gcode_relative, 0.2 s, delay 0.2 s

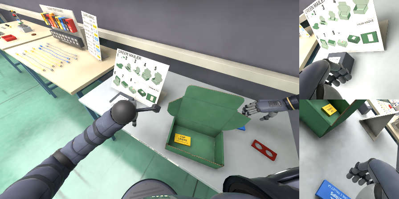R 361 -629 104, 9 -6 -99, 46 89 -1, 64, tips 15 7 124, 21 86 126, 4 86 126, -12 87 122, -27 89 109. L 438 8 154, 0 0 -100, -100 3 0, 62, tips 15 -8 124, 21 -85 126, 4 -85 125, -13 -86 122, -28 -88 109. Base. Head -10 48. Camera 127 -14 623, 66 -12 -74, -17 -98 0

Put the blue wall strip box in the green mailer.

T1 G91 G1 X7.6 Y1.8 Z-33.4 A0.2 B0.2 C-0.3 S64.5
T2 G91 G1 X0.0 Y0.0 Z0.0 A0.0 B0.0 C0.0 S62.0
